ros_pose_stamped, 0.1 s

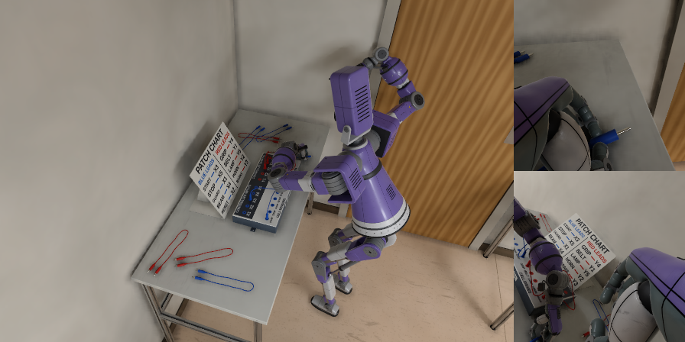R 291 -377 419, 16 21 -96, 58 77 27, 10, tips 17 29 106, 18 65 108, 6 43 74, -10 40 66. L 400 -225 -2, -43 -25 -87, -50 86 0, 1, tips 18 -34 106, 19 -56 108, 7 -45 63, -10 -43 56. Base. Camera -306 1232 1466, 42 -57 -70, -81 -59 -1
right_pose: {position: {x: 0.2911, y: -0.3770, z: 0.4190}, orientation: {x: 0.316, y: 0.939, z: 0.127, w: 0.044}}
right_gripper: {position: 0.0101}
right_thumb: {thumb_x: 0.0175, thumb_y: 0.0291, thumb_z: 0.1060}
right_index: {index_x: 0.0177, index_y: 0.0652, index_z: 0.1081}
right_middle: {middle_x: 0.0059, middle_y: 0.0432, middle_z: 0.0742}
right_ring: {ring_x: -0.0098, ring_y: 0.0403, ring_z: 0.0659}
left_pose: {position: {x: 0.3998, y: -0.2249, z: -0.0019}, orientation: {x: 0.251, y: -0.933, z: 0.068, w: 0.248}}
left_gripper: {position: 0.0012}
left_thumb: {thumb_x: 0.0184, thumb_y: -0.0343, thumb_z: 0.1060}
left_index: {index_x: 0.0192, index_y: -0.0561, index_z: 0.1078}
left_middle: {middle_x: 0.0067, middle_y: -0.0448, middle_z: 0.0630}
left_ring: {ring_x: -0.0101, ring_y: -0.0428, ring_z: 0.0560}
base: {forward: 0.0000, left: 0.0000, turn_left: 0.000}

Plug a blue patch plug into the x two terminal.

right_pose: {position: {x: 0.2911, y: -0.3770, z: 0.4191}, orientation: {x: 0.316, y: 0.939, z: 0.127, w: 0.044}}
right_gripper: {position: 0.0107}
right_thumb: {thumb_x: 0.0175, thumb_y: 0.0290, thumb_z: 0.1060}
right_index: {index_x: 0.0174, index_y: 0.0658, index_z: 0.1079}
right_middle: {middle_x: 0.0058, middle_y: 0.0435, middle_z: 0.0737}
right_ring: {ring_x: -0.0099, ring_y: 0.0406, ring_z: 0.0652}
left_pose: {position: {x: 0.3998, y: -0.2249, z: 0.0140}, orientation: {x: 0.251, y: -0.933, z: 0.069, w: 0.248}}
left_gripper: {position: 0.0004}
left_thumb: {thumb_x: 0.0186, thumb_y: -0.0383, thumb_z: 0.1038}
left_index: {index_x: 0.0201, index_y: -0.0511, index_z: 0.1048}
left_middle: {middle_x: 0.0067, middle_y: -0.0448, middle_z: 0.0629}
left_ring: {ring_x: -0.0102, ring_y: -0.0428, ring_z: 0.0558}
base: {forward: 0.0001, left: -0.0001, turn_left: 0.000}
